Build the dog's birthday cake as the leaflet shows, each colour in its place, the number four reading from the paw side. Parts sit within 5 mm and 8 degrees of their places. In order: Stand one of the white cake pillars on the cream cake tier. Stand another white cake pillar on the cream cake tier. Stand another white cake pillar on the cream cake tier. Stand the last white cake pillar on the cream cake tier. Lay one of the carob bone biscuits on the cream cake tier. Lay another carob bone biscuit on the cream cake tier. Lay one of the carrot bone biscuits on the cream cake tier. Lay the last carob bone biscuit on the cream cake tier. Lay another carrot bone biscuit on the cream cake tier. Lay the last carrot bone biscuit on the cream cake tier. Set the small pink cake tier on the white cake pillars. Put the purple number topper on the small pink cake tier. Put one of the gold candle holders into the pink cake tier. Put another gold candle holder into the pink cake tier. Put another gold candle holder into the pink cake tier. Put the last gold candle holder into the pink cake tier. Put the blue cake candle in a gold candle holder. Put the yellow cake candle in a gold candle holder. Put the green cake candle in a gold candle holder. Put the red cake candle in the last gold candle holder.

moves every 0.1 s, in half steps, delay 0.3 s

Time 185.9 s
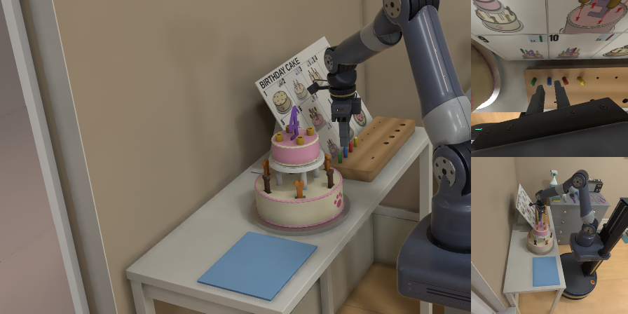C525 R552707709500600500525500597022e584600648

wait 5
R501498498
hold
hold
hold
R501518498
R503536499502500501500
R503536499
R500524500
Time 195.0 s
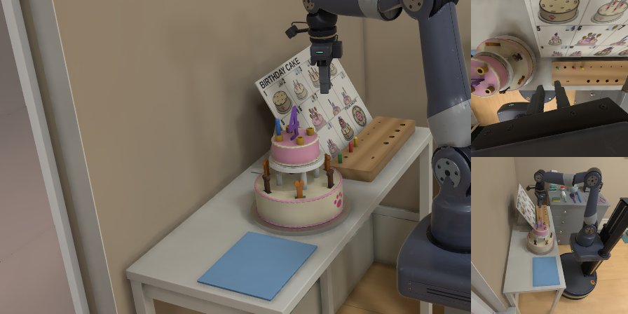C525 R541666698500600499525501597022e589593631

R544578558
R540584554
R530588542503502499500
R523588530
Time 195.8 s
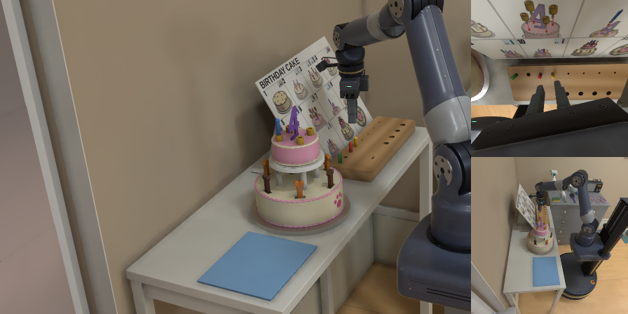C525 R559697723500600500525500597022e587602653

hold
hold
hold
hold
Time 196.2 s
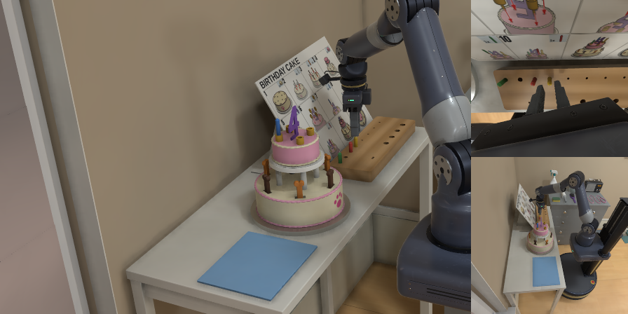C525 R561708725500600500525500597022e586605657

R501500498
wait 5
R499498497
hold
hold
hold
R500518500
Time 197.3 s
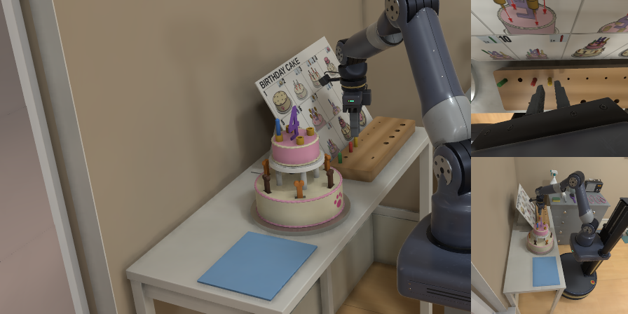C525 R560708724500600500525500597022e586605657

R500534500
R501534498
R501524498
R501516498
R500508500
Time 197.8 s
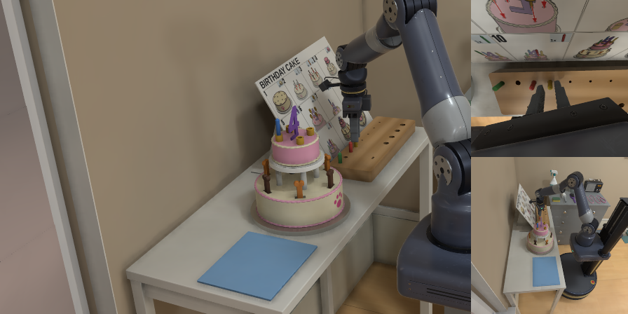C525 R560712725500600500525500597022e585606659

hold
hold
R501500498500500500486
hold
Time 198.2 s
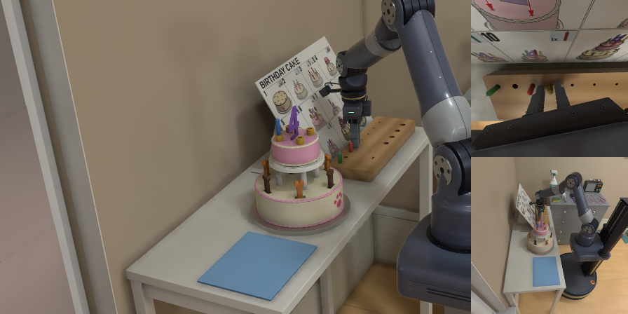C525 R560716725500600500525500597022e585607661

hold
hold
R501500498
hold
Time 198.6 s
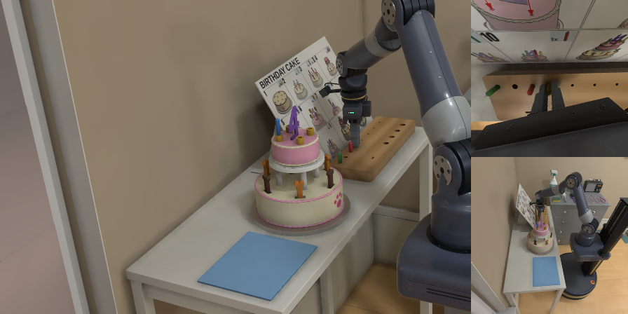C525 R560716725500600500525500597010e585607661

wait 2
R501476498
R499452497
R494424490
R488410483
R478406469
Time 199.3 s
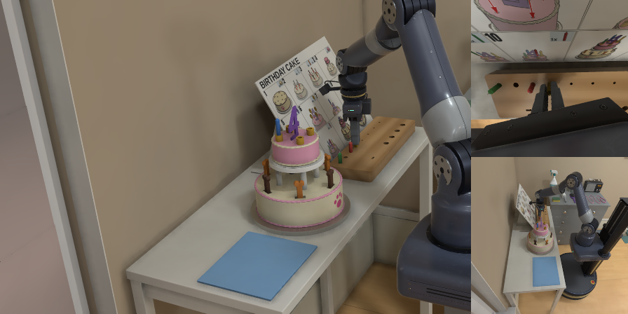C525 R560713724500600500525500597009e585607660

R467412454
R457420443
R452428435500498500500
R449438432
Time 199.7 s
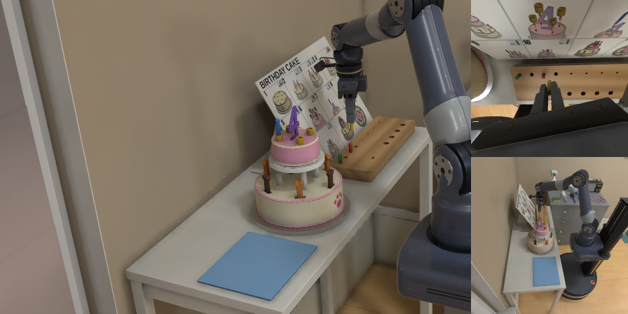C525 R556694719500600500525500597009e587601651

R447444428
R443448426
R444452425
R445456423
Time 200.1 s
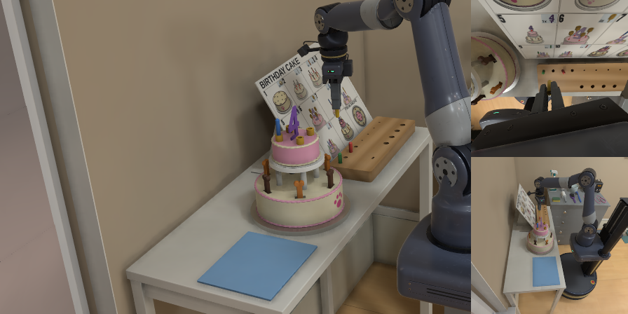C525 R547680707500600500525499597009e587595638

R444460420498498499500
R442464419
R440470418
R441476421
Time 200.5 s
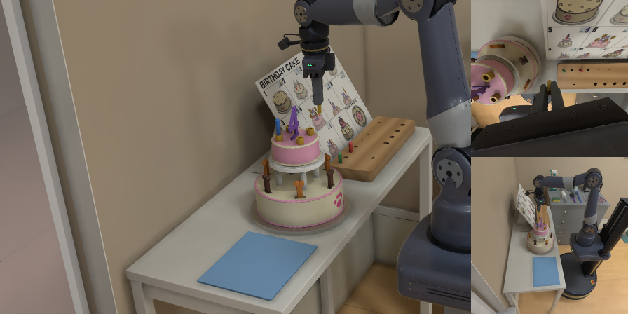C525 R533669689501600501524499597009e588592628

R447482428
R460494446
R474506467
R489512486
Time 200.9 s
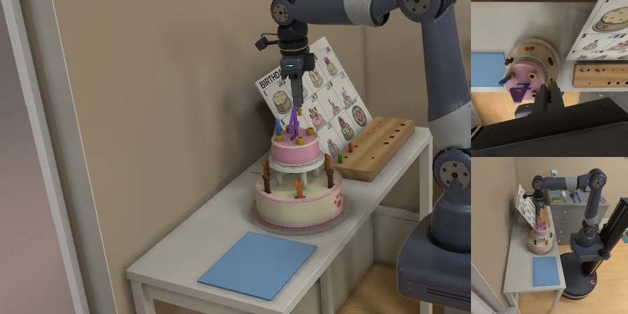C525 R521663673501600500524499597009e587592622

R496510496
R500506500
hold
hold
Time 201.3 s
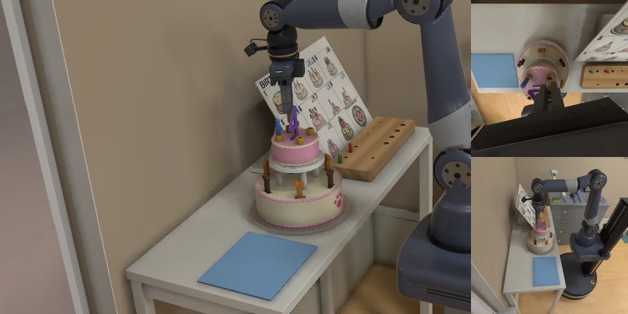C525 R515663665501600500524500597009e585592621

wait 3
R501498503
hold
R502500501
hold
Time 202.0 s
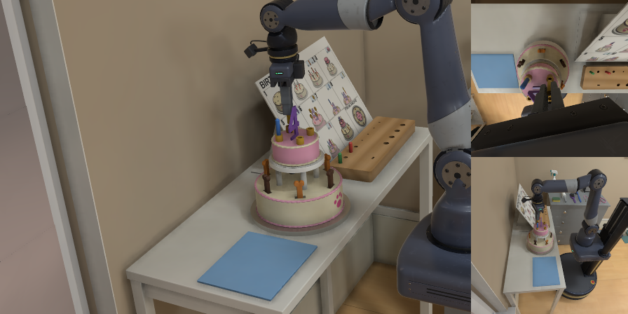C525 R514664665501600500524500597009e585592621

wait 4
R502504501
R501508503501500503500
R502510501
R500508500
R500510500
